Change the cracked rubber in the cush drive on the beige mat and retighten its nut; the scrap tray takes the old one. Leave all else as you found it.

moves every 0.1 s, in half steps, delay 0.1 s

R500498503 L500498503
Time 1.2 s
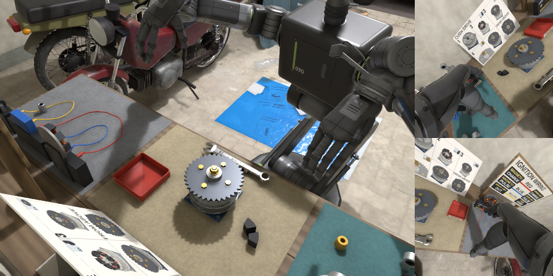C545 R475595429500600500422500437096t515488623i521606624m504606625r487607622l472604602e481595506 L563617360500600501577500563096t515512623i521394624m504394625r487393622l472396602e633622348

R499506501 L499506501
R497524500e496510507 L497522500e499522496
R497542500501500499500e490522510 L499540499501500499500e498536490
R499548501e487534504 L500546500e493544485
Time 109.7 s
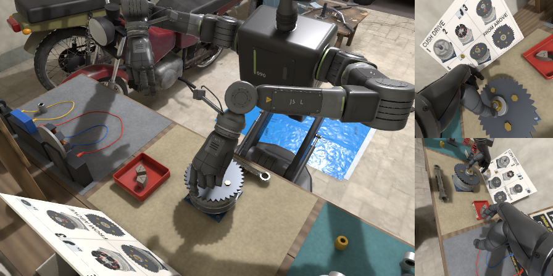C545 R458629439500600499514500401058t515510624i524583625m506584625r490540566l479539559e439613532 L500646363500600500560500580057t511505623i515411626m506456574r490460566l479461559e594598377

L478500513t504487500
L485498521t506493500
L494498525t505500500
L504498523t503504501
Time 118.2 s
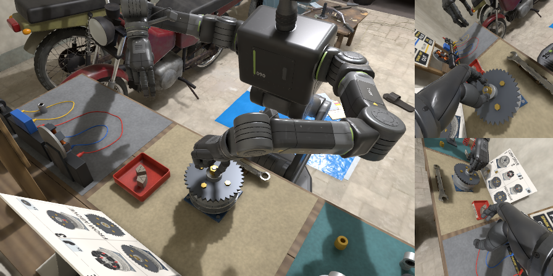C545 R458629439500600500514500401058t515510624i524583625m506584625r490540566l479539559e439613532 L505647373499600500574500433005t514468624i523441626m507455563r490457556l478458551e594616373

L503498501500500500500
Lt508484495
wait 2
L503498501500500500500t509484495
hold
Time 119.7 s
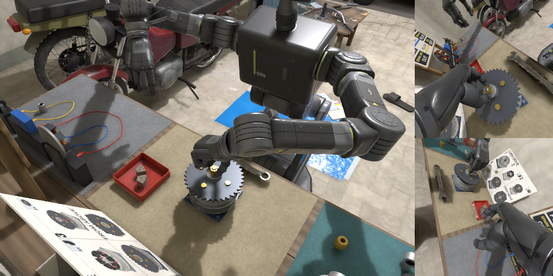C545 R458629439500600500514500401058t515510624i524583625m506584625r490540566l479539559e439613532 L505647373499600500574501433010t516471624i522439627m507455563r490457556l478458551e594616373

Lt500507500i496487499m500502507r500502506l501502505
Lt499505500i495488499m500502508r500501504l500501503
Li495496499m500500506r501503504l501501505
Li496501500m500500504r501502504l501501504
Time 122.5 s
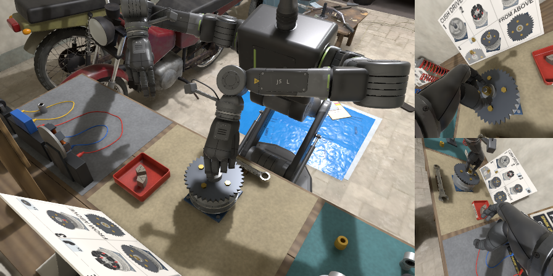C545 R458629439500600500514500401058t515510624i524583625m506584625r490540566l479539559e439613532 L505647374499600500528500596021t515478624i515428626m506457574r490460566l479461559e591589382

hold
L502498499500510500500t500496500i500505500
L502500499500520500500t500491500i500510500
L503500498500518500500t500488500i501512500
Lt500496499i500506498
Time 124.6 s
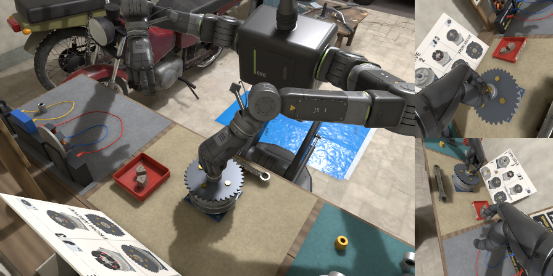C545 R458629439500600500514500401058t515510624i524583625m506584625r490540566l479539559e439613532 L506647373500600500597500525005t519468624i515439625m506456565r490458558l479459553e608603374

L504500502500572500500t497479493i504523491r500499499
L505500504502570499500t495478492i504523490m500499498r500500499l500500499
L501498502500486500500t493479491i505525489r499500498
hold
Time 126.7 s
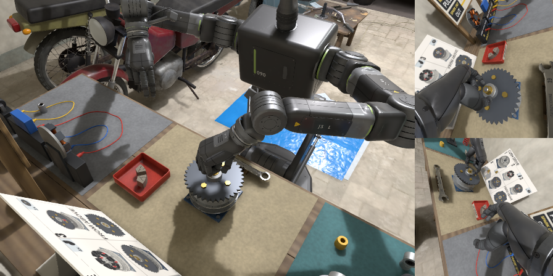C545 R458629439500600500514500401058t515510624i524583625m506584625r490540566l479539559e439613532 L506647373500600500600500503021t515477624i515428625m506457573r490460565l479461557e607606373

L504498502500430500500e498454513
L502496503498412501500l500499501e485442518
L501494502498408501500e467446519
L500496500500404500500e450454521
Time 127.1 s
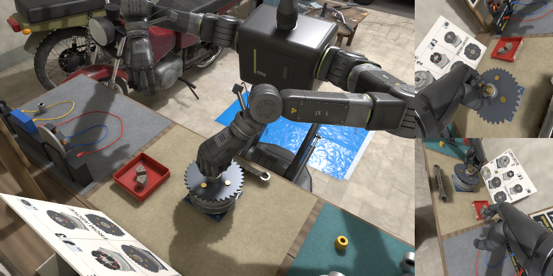C545 R458629439500600500514500401058t515510624i524583625m506584625r490540566l479539559e439613532 L506647373500600500589500546020t515478624i515428625m506457574r490460566l479461559e605597376

L500496500500404500500e437458524
L500498500500404500500e428462527
L501496502498414501500e428470527
L501496502500444500500
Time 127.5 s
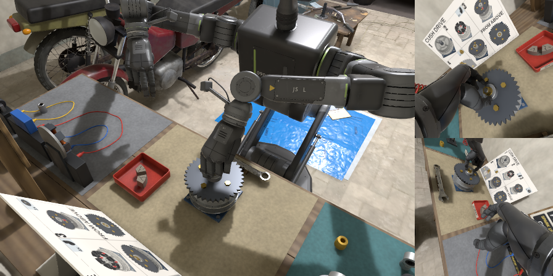C545 R458629439500600500514500401058t515510624i524583625m506584625r490540566l479539559e439613532 L505647373500600500544500590020t515478624i515428625m506457574r490460566l479461559e593590381

hold
L504500500
hold
hold
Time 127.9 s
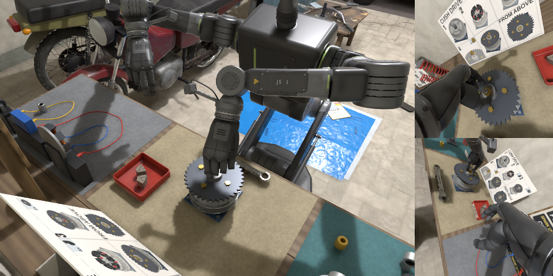C545 R458629439500600500514500401058t515510624i524583625m506584625r490540566l479539559e439612532 L505647373500600500529500596020t515478624i515428625m506457574r490460566l479461559e591589382

L502496503498504501500t500495500i500506500
L502498503498510501500t499489500i500512500
L504498502500510500500t500489500i501512500
Lt500496499i500504499
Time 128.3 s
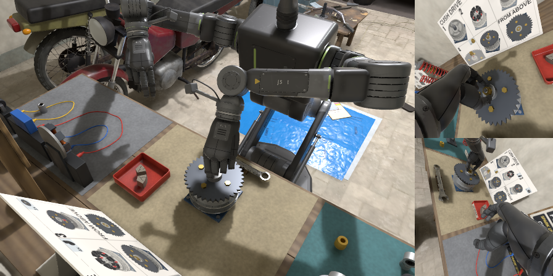C545 R458629439500600500514500401058t515510624i524583625m506584625r490540566l479539559e439612532 L505647374500600499532501595010t515471624i515436626m506457574r490460566l479461559e592589381

Lt501490496i502509496m500500497r500500498l500500498
Lt501481493i503518492r500500497
Lt502477491i504521491m500500497l501500497
Lm500500497r500500497
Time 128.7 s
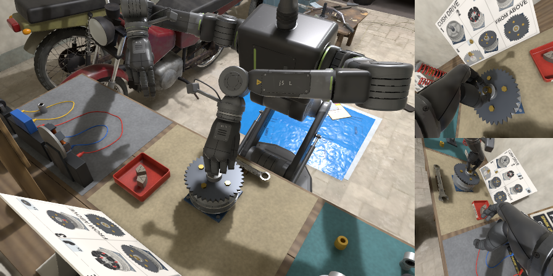C545 R458629439500600500514500401058t515510624i524583625m506584625r490540566l479539559e439612532 L505647374500600500533500594006t516469623i516440624m506456572r490460564l479461558e592589381

L503496501500514500500t502477492m500500497r500500497l501499498
L502496499500536500500i501521491m500500497l500500498
L502496499500554500500m500500497r500500497l500500498
L504496500498558501500e548520483
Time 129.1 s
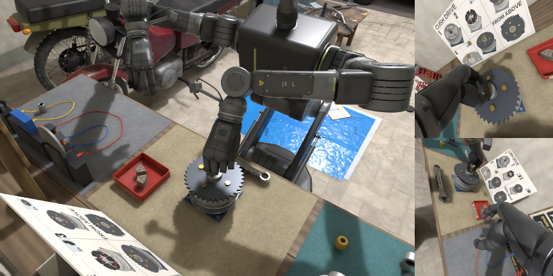C545 R458629439500600500514500401058t515510624i524583625m506584625r490540566l479539559e439612532 L505647374500600500547500589005t517468624i516440624m506456568r490460561l479460555e596591379

L504496500499560503500m500500497r500499497l500499498e547520486
L503498501501560502500e541522487
L503498501501558502500t496479492m500500497r500499498l500499498
L501496502500558500500
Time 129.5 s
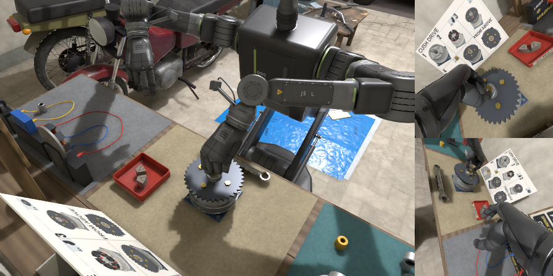C545 R458629439500600500514500401058t515510624i524583625m506584625r490540566l479539559e439613532 L506647373500600500577500564005t521467624i515440624m507456565r490459558l479459552e604595377

L501498502500552500500
L501498502500538500500t493479492i504522491m500499499r500499499l500499499
L502498503501526502500
L502498503501520502500
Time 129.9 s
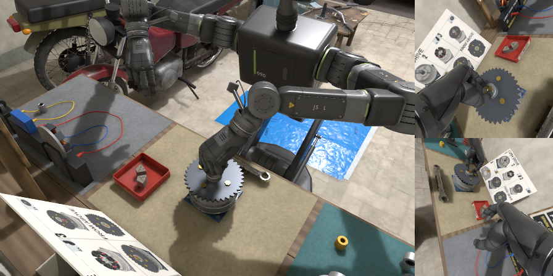C545 R458629439500600500514500401058t515510624i524583625m506584625r490540566l479539559e439613532 L506647373500600500592500538005t523467624i515439625m507456563r490458557l478458551e607600375

L501498502500496500500t490480492r500499499
hold
hold
hold
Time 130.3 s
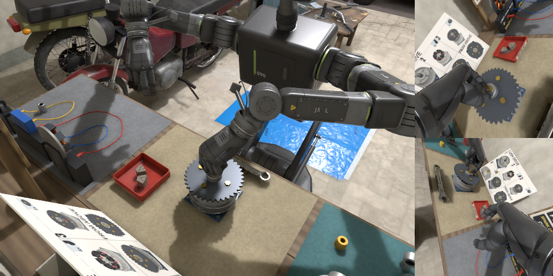C545 R458629439500600500514500401058t515510624i524583625m506584625r490540566l479539559e439613532 L506647373500600500592500539005t522467624i515439625m507455563r490457556l478458551e607600375

Lt489480492i504523490
R503498498500502500500 Lt495487496i503516495
R509498488500510500500 Lt498497499i501504499
R516500476500520500500 Lt500501500i500499500
R523502465500530500500 Li500498500
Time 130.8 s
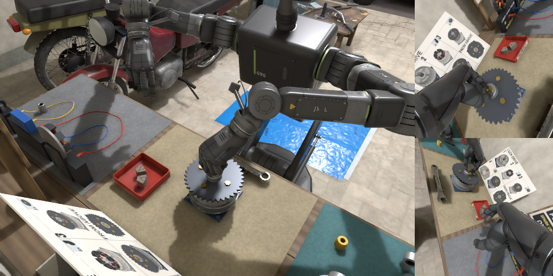C545 R459629437500600500508500400058t515510624i524583625m506584625r490540566l479539559e439612530 L506647373500600499592500539007t522468624i515438625m507455563r490457556l478458551e607600375

R529504459498538501500 L503492501t499501500i500498500
R532502455498540501500 L504476500t499502500i500498500
R532498453500542500500 L506458499500498500500t498508500i500493500m500500502r500501502l500501501
R531498454500540500500 L504450500500488500500t496509500m500503504r500503503l501503503
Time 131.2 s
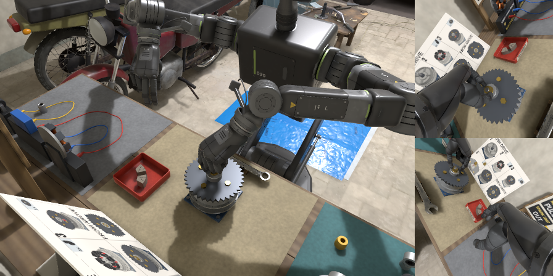C545 R465630428500600499482500402058t515510624i524583625m506584625r490540566l479539559e439609521 L506644373500600500592500539013t521472624i515434625m507455563r490458556l478458551e607599375

R529502455501540502500 L506456506500478500500t495506500m500502508r500502506l500501504
R528502458498540501500e513468436 L514468520500468500500m500501507r500501504l500501503e498462515
R528502458498540501500 L527482537500462500500m500499506r500500503l500501506
R527500463500538500500 L541492553500460500500t499500500r500500502
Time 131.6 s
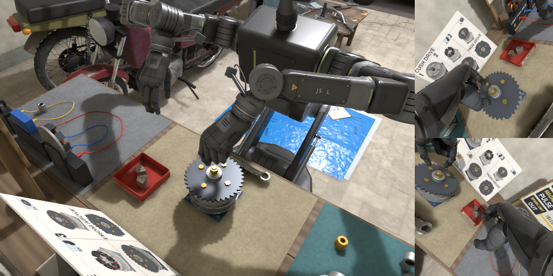C545 R470631419500600499456499410058t515510624i524583625m506584625r490540566l479539559e441603508 L508637376500600500583500556020t516478624i515429625m507457572r490460562l478461556e607592378

R525502468500532500500 L549498562500460500500t499500500r500500502
R518502475500524500500 L548498560500462500500m499500501r500500502
R512504481500516500500 L542496554499464498500r500500502e500466519
R507502491500508500500 L530496543499472498500m500500501r500500502e494470517
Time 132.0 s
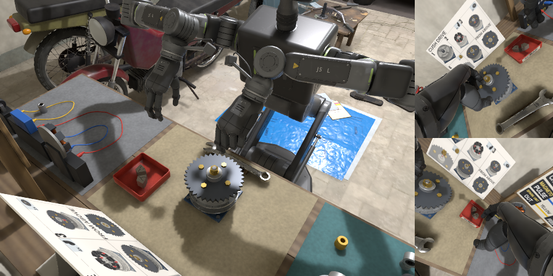C545 R474632414500600500441500419058t515510624i524583625m506584625r490540566l479539559e444600499 L517637387499600499566501575020t516478624i515429625m506457573r490460564l478461559e609586381

L520496530499482498500l501500500
R501496502 L509496515500492500500
hold
hold
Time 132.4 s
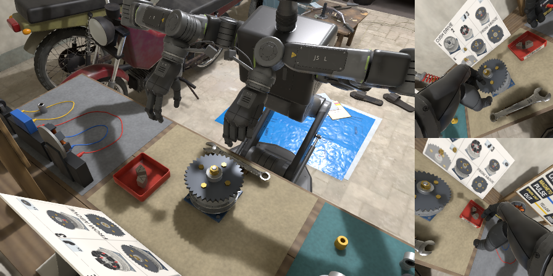C545 R474632413500600500440500420058t515510624i524583625m506584625r490540566l479539559e444600498 L519637391500600499560501580020t516478624i515429625m506457574r490460566l479461559e609583383

hold
hold
hold
R500498504
hold
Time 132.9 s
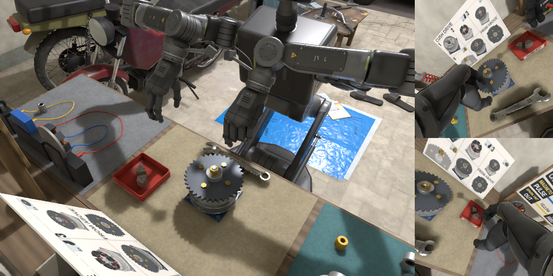C545 R474632413500600500440500420058t515510624i524583625m506584625r490540566l479539559e444600498 L519637391500600499560501580020t516478624i515429625m506457574r490460566l479461559e609583383

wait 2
Li500499500
Lt499505502i500493502m499500507r500500502
L503498501t499516502i500485502m498493526r499500519l501502509
Lt500527500i502476500m497468544r497482546l500496531
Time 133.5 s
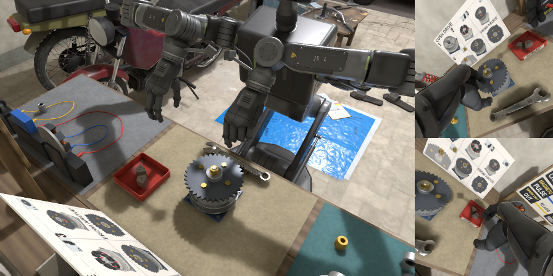C545 R473632414500600500440500420058t515510624i524583625m506584625r490540566l479539559e444600498 L519637391500600499560501580031t515484626i515421627m507457585r490461572l479462562e609583383

Lt500527498i505476498m497445541r495452552l496469547
Lt500519497i505484498m498452523r497436532l493438533
Li504491498m502468505r500457509l494446511
Lm501486499r502482499l497471496
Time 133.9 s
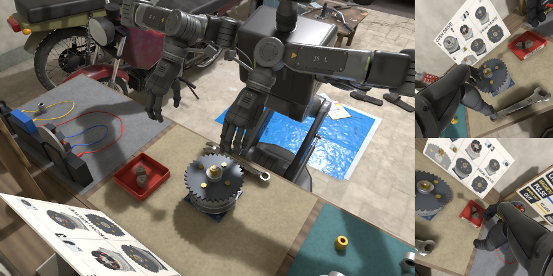C545 R473632414500600500440500420058t515510624i524583625m506584625r490540566l479539559e444600498 L519637391500600499560501580096t515511623i521396625m503401626r486402623l473409608e609584383

Lr501491499l499489495
L502502508501500502500t500496501i500505501m501504500r500502499l499513503
L503512528505502504500t500491501i500511501m501512500r500510499l500510504
L505528548507506508500t500487501i500512500m500512500l500508503
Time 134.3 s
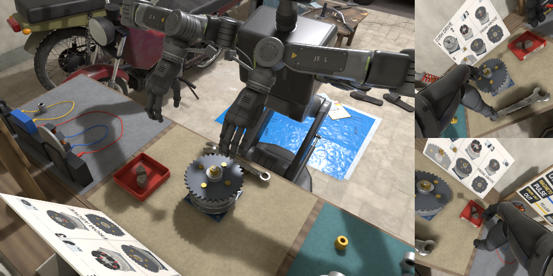C545 R473632414500600500440500420058t515510624i524583625m506584625r490540566l479539559e444600498 L519638393499600500560500580092t515508624i521401626m504401625r487402622l472411609e609584382

L509546562509508511500t500487500i500511500m500512500r500511500l500506501
L513560560507506512500t500488500i500512500m500512500r500513500l500513500
L510572543505504509500t500487500i500513500m500512500r500512500e491526485
L507578524t500488500i500512500m500512500r500512500l500503499e484530484
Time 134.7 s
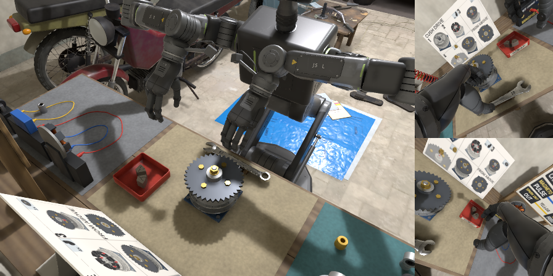C545 R474632414500600500440500420058t515510624i524583625m506584625r490540566l479539559e444600498 L521649403492600505563501577060t515491624i521417625m504417625r488418621l472423609e608588380

L508584509503502501500t500489500i500511500m500512500r500511500l500503500e483538482
L507578503t500491500i500505500m500505500r500505500e484540481
L504560500t500497500i500504500m500504500r500504500e486532488
L501542502t500497500m500502500
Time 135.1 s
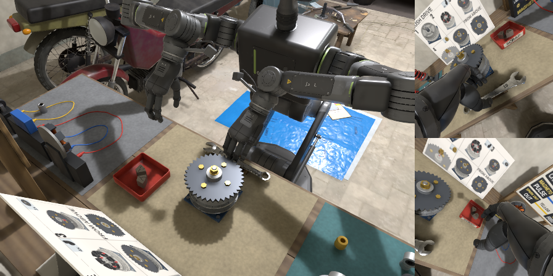C545 R473632414500600500440500420058t515510624i524583625m506584625r490540566l479539559e444599499 L521664404492599506564500577039t515480624i521427625m504426625r488427622l472425609e605595377

L500522500t500498500i500503500
Lt500501500i500501500
Lt500499500r500499500
Lr500499500
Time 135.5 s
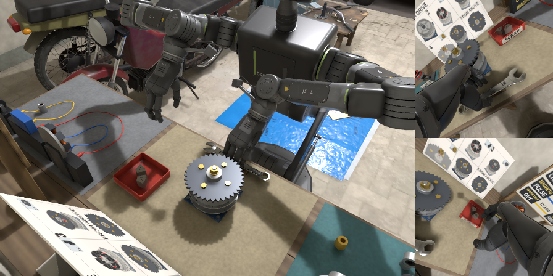C545 R473632414500600500440500420058t515510624i524583625m506584625r490540566l479539559e444599498 L521667404492599506564500577036t515480624i521429625m504428625r488428622l472426609e604596376

hold
L501508502
L499518503r500501500
L499526505500498500500
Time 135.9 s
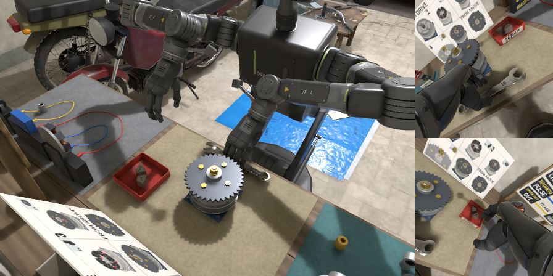C545 R473632414500600500440500420058t515510624i524583625m506584625r490540566l479539559e444599498 L521668405492599506564500577035t515478624i521429625m504428625r487428622l472426609e604597376

L499522505
L500520504
L502518503
L501512502
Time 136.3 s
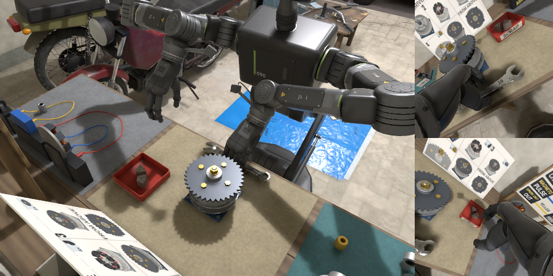C545 R473632414500600500440500420058t515510624i524583625m506584625r490540566l479539559e444599498 L521673405492599506563500577035t515478624i521429625m504428625r488428622l472426609e601600375

L501504502
hold
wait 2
L502500499t500496500i500504500m500504500r500504500l500504500
L502500496t500495500i500505500m500505500r500505500l500505500
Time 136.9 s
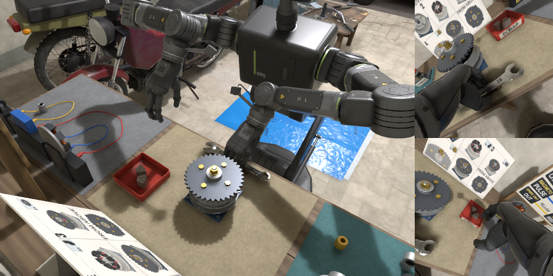C545 R473632414500600500440500420058t515510624i524583625m506584625r490540566l479539559e444599498 L521674405492599506563500577033t515477624i521430625m504429625r488429622l472427609e601601375

Lt500495500i500505500m500505500r500505500l500505500
Lt500496500i500505500m500505500r500505500l500505500
Lt500496500i500505500m500505500r500505500l500505500
Lt500496500i500506500m500505500r500505500l500505500
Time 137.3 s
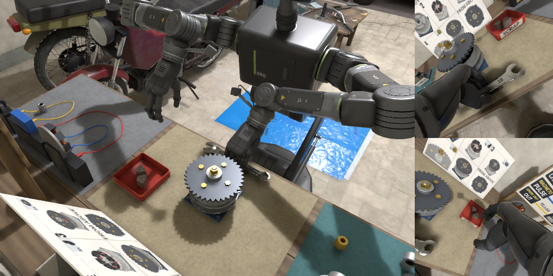C545 R473632414500600500440500420058t515510624i524583625m506584625r490540566l479539559e444599498 L521674404492599506563500577021t515472624i521437626m504435626r488436622l472434609e601601375

Lt500496500i500506500m500500499r500505500l500505500
Lt500499499i500502499m500502499r500505500l500506500
Lt500494498i500503498m500503499
Lt501489497i499505498m500504499r500501499
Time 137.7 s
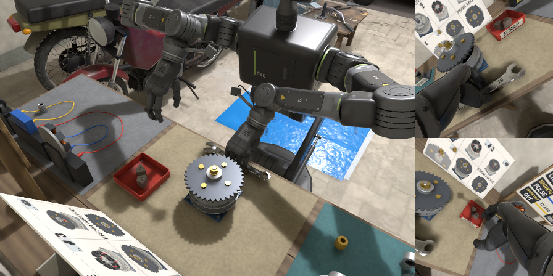C545 R473632414500600500440500420058t515510624i524583625m506584625r490540566l479539559e444599498 L521674404492599506563500577019t515471624i521439625m504436626r487441622l472440609e601601375

Lt501487496i499506498m500505498r500502499
Lt501488497
L504492502t500490497i500508497r500502499
L504484502t500491498
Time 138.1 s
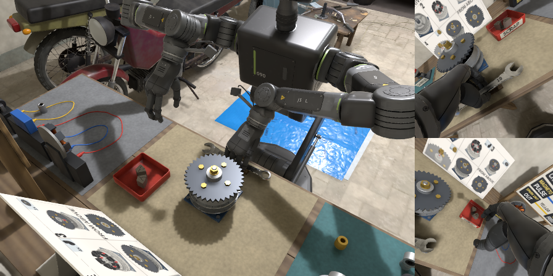C545 R473632414500600500440500420058t515510624i524583625m506584625r490540566l479539559e444599498 L521674404492599506563500577010t516463622i521441625m504436625r487442621l472441609e602601375

L504474502t500497499i500505499m500507498l500501500
L503464501t500499500i500504500m500502500e511476507
L503448501t500499500r501501500e516466511
L502434503t500497499m500501500l501502500e520460514
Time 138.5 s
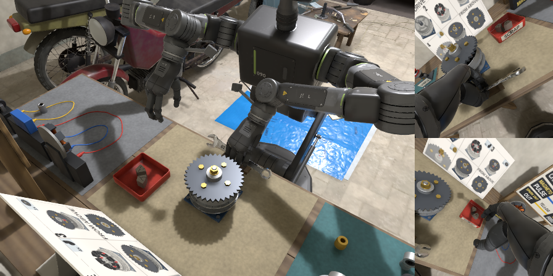C545 R474632414500600500440500420058t515510624i524583625m506584625r490540566l479539559e444599499 L521668405492599506563501577003t515461622i521445624m504442624r487442621l472442609e604597376

L505426504500498500500t500496499i500503499e521462515
L504420500500494500500i500503499l500502500e521460515
L511422496500482500500i500504499e516460519
L518432494500470500500m500501500e507460519
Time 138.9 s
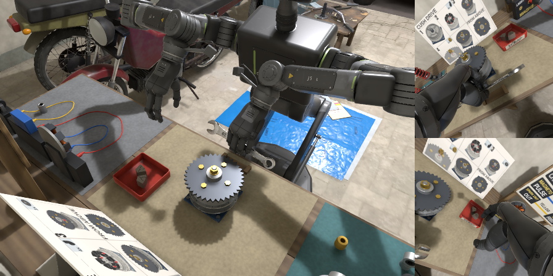C545 R474631414500600500440500420058t515510624i524583625m506584625r490540566l479539559e444599499 L522653404491599506559501580001t515460622i521445624m504443624r488442621l472444609e608589379

L520446490500462500500l500501500e500466519
L517454485499460503500t500496499e497468518
L520470486501460502500m500501500e493476516
L521480488500460500500i499504498
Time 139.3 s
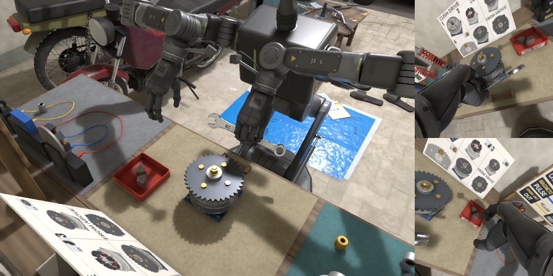C545 R473632414500600500440500420058t515510624i524583625m506584625r490540566l479539559e444599498 L526645402489599504536501593001t515460622i521446625m504443624r488442621l472445609e608583383

L522488489500460500500m500502500
R501498502 L520492490498458501500l500501500
L520494490498458501500
L520496490500458500500t501496499
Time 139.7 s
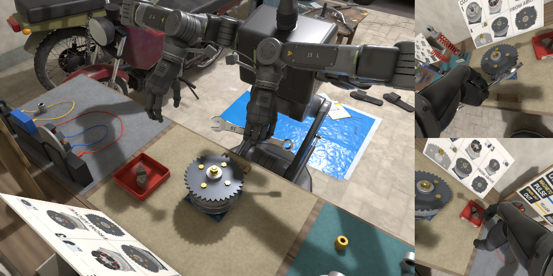C545 R473632414500600500440500420058t515510624i524583625m506584625r490540566l479539559e444599498 L529644399488599500509501600000t515460622i520447624m504444624r488443621l472446609e605580385

L522498489500460500500i500503499m500502499
L522500489500460500500e483488510
L523502491498458501500e481488511
L521500492498458501500e483490510
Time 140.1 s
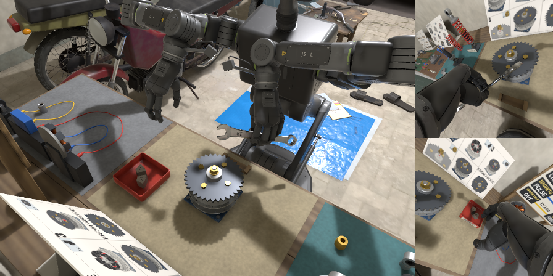C545 R473632414500600500440500420058t515510624i524583625m506584625r490540566l479539559e444599499 L533644397488599497481501598000t515460622i521446624m504444624r488443621l472446609e602578387

L519502493500462500500i500504499m500502499e484494508
L515502491500466500500e487486513
L504506488500474500500m500503499e484480516
L492512486500484500500e479490512
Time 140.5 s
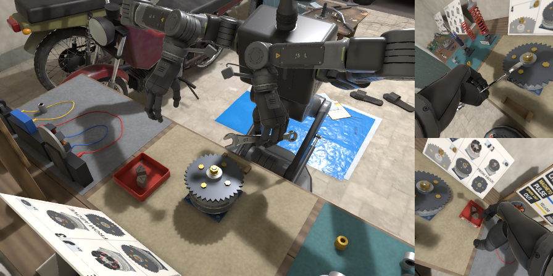C545 R473632414500600500440500420058t515510624i524583625m506584625r490540566l479539559e444599498 L535645394489599494459501591000t515460623i521447624m504445624r488443621l472446609e599575389

L482512485e479500503
L481508488500498500500t500495499l500501500
L489500493
L497498499m501503498
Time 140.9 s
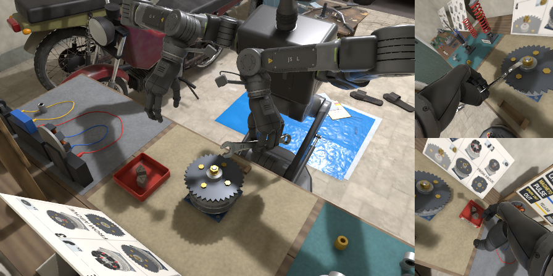C545 R473632414500600500440500420058t515510624i524583625m506584625r490540566l479539559e444599498 L532647392489599493456501590000t515460623i521447624m504445624r488443621l472447609e596575389

hold
Li500504499
hold
L499496503500506500500m500503499
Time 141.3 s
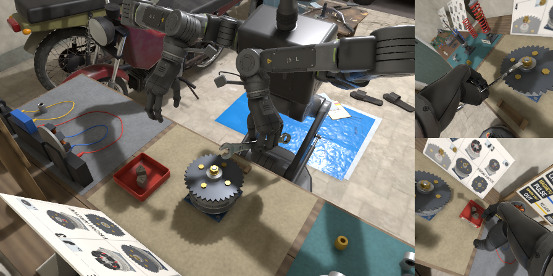C545 R473632414500600500440500420058t515510624i524583625m506584625r490540566l479539559e444599498 L532647392489599493456501590000t515460623i521447625m505445624r488443621l472447609e595575389

L497496507500514500500
L494494510501524497500i500503499
L490494515501532497500t501496499l501501500
L488494514501538497500i500502499
